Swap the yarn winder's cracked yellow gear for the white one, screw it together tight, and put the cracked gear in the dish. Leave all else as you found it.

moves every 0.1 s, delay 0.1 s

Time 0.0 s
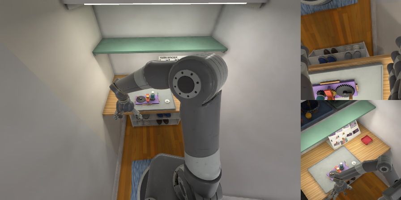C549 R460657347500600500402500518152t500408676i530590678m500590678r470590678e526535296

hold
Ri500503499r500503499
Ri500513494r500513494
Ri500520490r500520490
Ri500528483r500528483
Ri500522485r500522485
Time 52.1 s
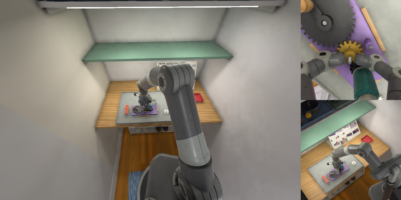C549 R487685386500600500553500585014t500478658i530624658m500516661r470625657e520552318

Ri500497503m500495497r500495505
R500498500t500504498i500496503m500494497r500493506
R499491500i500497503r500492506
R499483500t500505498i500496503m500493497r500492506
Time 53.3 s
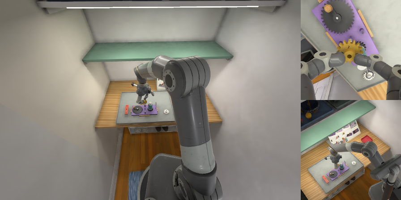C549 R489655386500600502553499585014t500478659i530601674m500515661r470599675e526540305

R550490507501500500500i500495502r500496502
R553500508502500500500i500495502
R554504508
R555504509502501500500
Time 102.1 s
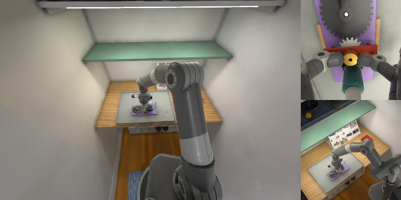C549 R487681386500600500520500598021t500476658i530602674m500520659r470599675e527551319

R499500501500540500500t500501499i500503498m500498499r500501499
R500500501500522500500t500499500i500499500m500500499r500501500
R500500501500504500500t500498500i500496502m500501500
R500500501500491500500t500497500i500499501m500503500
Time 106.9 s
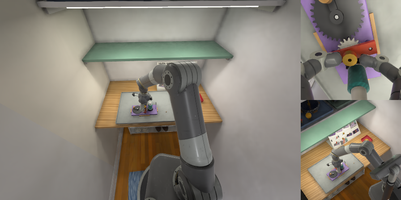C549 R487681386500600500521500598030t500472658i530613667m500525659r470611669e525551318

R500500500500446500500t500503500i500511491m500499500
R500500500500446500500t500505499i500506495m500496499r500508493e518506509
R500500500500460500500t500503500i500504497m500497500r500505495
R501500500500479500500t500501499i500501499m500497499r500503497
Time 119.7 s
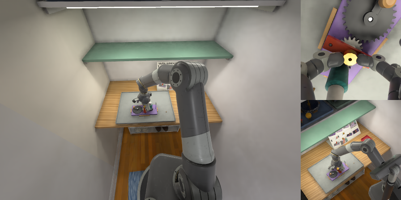C549 R487681386500600500455500589019t500476658i530595676m500519659r470595676e532552321

R500499500500516500500
R499499500500515500500t500513493m500482490
R500500500500497500500
hold
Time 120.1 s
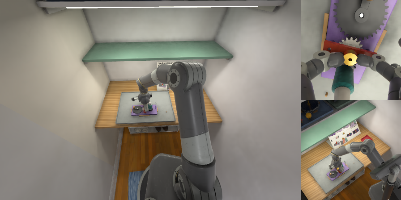C549 R487681386500600500473500596019t500477658i530594676m500519659r470595676e530552320

hold
hold
hold
R501500500500503500500
R501500500500506500500
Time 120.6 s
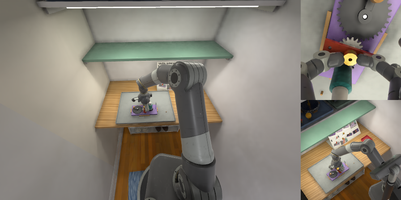C549 R487681386500600500467500595019t500477658i530594676m500519659r470595676e530552320

R501499500500505500500
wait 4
Rt500506497m500491496
Rt500501500m500499500
Rt500498500m500501500
Rt500497500m500502500
Rt500496499m500503499
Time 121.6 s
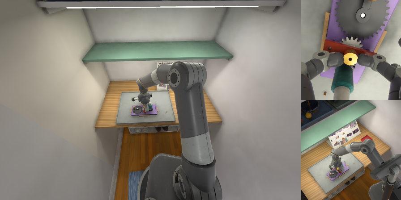C549 R488681386500600500471500596022t500476658i530594676m500521660r470595676e530552320

Rt500494500i500509496m500506500r500509496
Ri500516491r500517491
Rt500498500i500517491r500519489
Ri500516490r500515490
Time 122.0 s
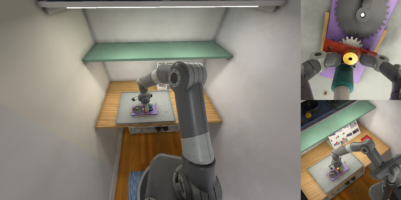C549 R488681386500600500471500596032t500471658i530602673m500526660r470603673e530552320

Ri500513491r500512491
R500497500i500511491r500510491
R500490500500502500500i500508493r500508493
R500480501500503500500
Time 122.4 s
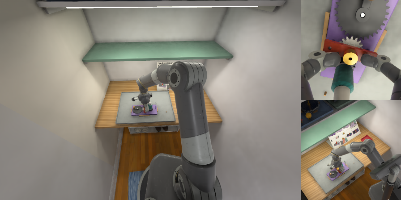C549 R488681386500600500471500596034t500470657i530619661m500527660r470620661e530551320

R500471501500504500500
R499465500500505500500
R499461498499505500500
R498461491499505500500t500492501m500509502
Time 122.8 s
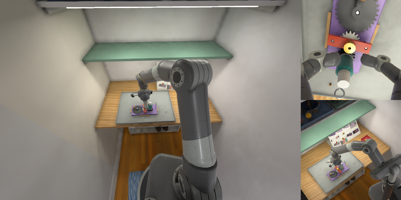C549 R487669386500600501477499597034t500470658i530624657m500527660r470624657e531547315

R498463483500506500500t500489509m500517515
R497466475500507500500t500476518m500519516
R495470468499507499500t500474516m500524513
R493476466499506499500m500518506
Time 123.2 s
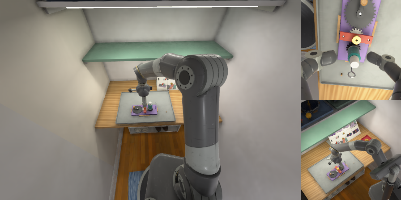C549 R486653379500600501487499599060t500459666i530624657m500543672r470624657e532538304

R492481467499504500500t500489503
R494486473499503500500
R497491482499503500500t500498499m500501500
R498495491
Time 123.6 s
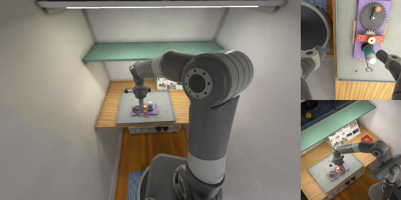C549 R484644366500600501494499600099t500438676i530624657m500560678r470624657e532531292

hold
R500500499
hold
hold
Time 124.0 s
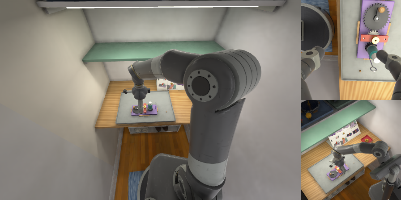C549 R483643363500600500495500600100t500437676i530624657m500560678r470624657e533530289

hold
hold
hold
hold
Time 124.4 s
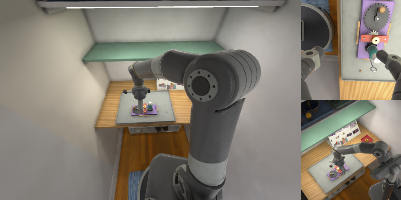C549 R483643363500600500495500600100t500437676i530624657m500560678r470624657e533530289

hold
hold
hold
hold
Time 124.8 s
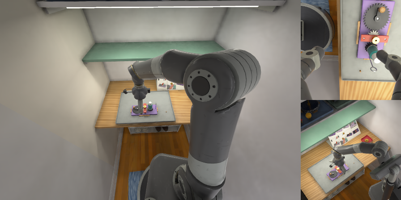C549 R483643363500600500495500600100t500437676i530624657m500560678r470624657e533530289

done
